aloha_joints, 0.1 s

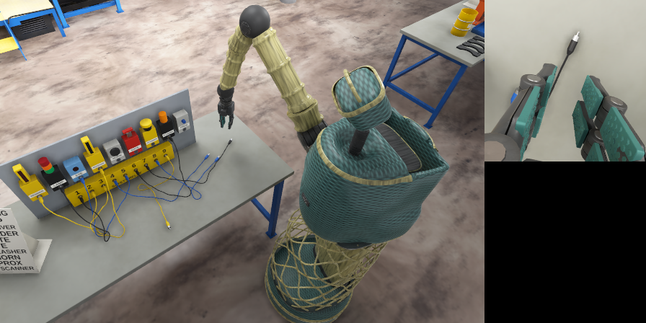R joints 157 27 -56 125 15 -21 50, 333 -683 189, 0 0 -100, -83 56 0, 30. Torso joints 703. Base. Camera 684 604 1433, -21 -61 -76, -95 32 1
[2.738, 0.475, -0.976, 2.174, 0.258, -0.368, 0.881, 0.27, 0.703, 0.000, 0.000, 0.000]

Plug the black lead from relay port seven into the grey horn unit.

[2.664, 0.574, -0.936, 2.157, 0.293, -0.269, 0.899, 0.27, 0.703, 0.000, 0.000, 0.000]
